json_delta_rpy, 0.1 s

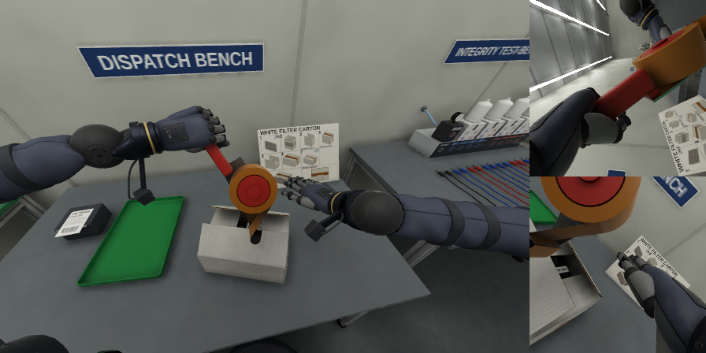R 452 -64 1009, 19 11 -98, 83 51 22, 29, tips 56 104 74, 27 143 97, 4 153 102, -18 145 98, -39 121 88. L 505 156 1207, 87 -30 -39, 14 91 -39, 0, tips 35 -61 104, 20 -34 73, 5 -33 71, -9 -30 67, -20 -30 65. Base. Head 7 41. Camera 134 10 1414, 75 9 -66, 12 -99 0

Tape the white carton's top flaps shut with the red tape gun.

{"right": {"position": {"x": -2.3, "y": 7.7, "z": -2.7}, "rotation": {"roll": 0.3, "pitch": -0.1, "yaw": -0.2}, "grip": 0.30}, "left": {"position": {"x": 0.1, "y": 5.1, "z": 1.9}, "rotation": {"roll": 0.6, "pitch": -1.2, "yaw": -0.9}}}
